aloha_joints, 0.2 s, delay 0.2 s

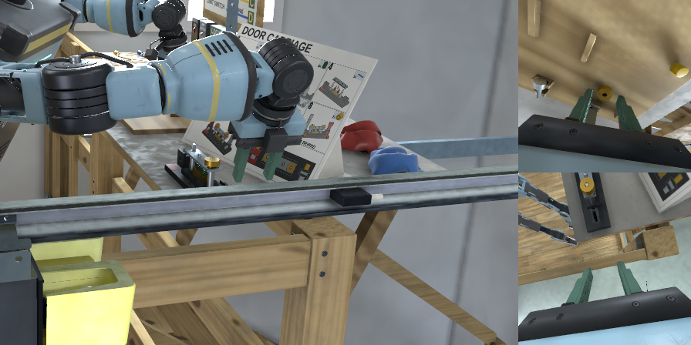R joints 125 32 -90 64 -63 95 -84, 595 -197 108, -18 33 -93, 88 48 0, 45. L joints 110 106 -81 114 81 -83 52, 348 603 44, 19 18 -97, -69 72 0, 44. Torso joints 411. Base. Camera 674 -1553 555, -5 95 -31, 99 8 8
[1.925, 1.844, -1.410, 1.986, 1.414, -1.456, 0.914, 0.40, 2.173, 0.557, -1.573, 1.111, -1.107, 1.660, -1.473, 0.41, 0.411, 0.000, 0.000, 0.000]

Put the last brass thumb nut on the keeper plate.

[1.962, 1.840, -1.466, 1.981, 1.390, -1.440, 0.915, 0.40, 2.173, 0.557, -1.573, 1.110, -1.107, 1.660, -1.473, 0.41, 0.411, 0.000, 0.000, 0.000]
